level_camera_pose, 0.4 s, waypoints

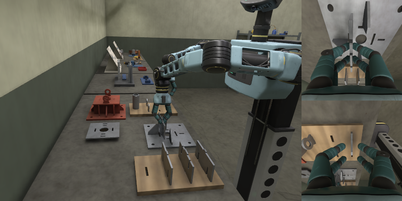R 128 401 1212, 3 97 -23, 99 0 13, 27, tips 19 -22 131, 19 22 131, -19 22 131, -19 -22 131. L 67 413 840, 3 98 -21, 99 0 13, 0, tips 19 7 130, 19 -9 131, -19 -9 131, -19 7 130. Base. Camera 498, 1 35 94, 100 -3 0
R532600553503597477599500513027t500500500i500500500m500500500r500500500 L517603460503598479599500513000t500500500i500500500m500500500r500500500 B500500500

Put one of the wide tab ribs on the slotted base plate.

R532600553503597477599500513028i500501501 L516603459501598479599501512000t500478487i500533477m500532478r500470480
